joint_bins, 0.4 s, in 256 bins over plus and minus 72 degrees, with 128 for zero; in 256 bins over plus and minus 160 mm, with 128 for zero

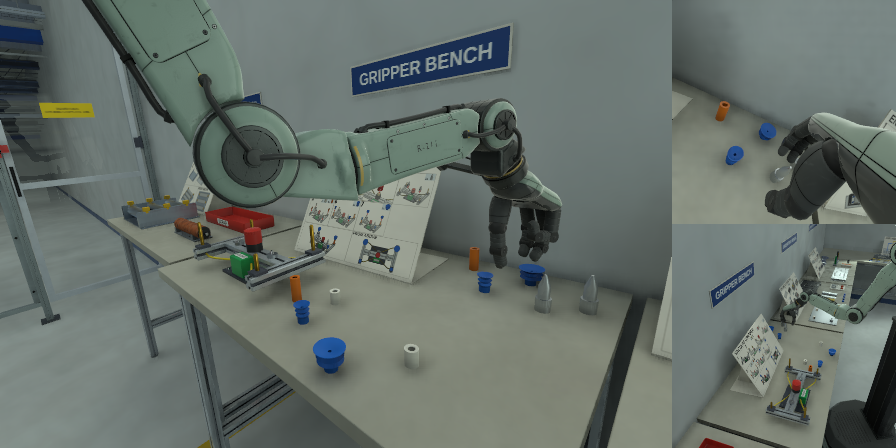R joints 48 17 82 1 -62 -2, 510 -448 963, 0 0 -100, 69 -73 0, 56, tips 20 18 149, 30 93 150, 8 93 150, -13 49 79. Torso joints 841. Base. Camera -126 -319 1193, 92 31 -26, 30 -95 -7

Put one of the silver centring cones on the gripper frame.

135 139 111 136 133 115 124 128 128 128 128 128 128 128 128 128 128 128 128 128 128 128 128
